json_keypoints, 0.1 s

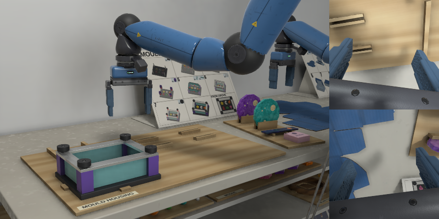R 485 -272 141, 0 0 -100, 0 100 0, 94. L 524 395 123, 0 0 -100, 40 92 0, 94. Base. Camera -318 960 345, 76 -62 -21, -63 -77 1
{"right": {"points": [485.5, -271.5, 261.4, 485.5, -328.6, 141.4, 485.5, -214.6, 141.4]}, "left": {"points": [524.2, 395.3, 242.9, 546.9, 447.0, 122.8, 501.6, 342.9, 123.1]}, "base": [0.0, 0.0, 0.000]}

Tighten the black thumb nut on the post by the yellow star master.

{"done": true}
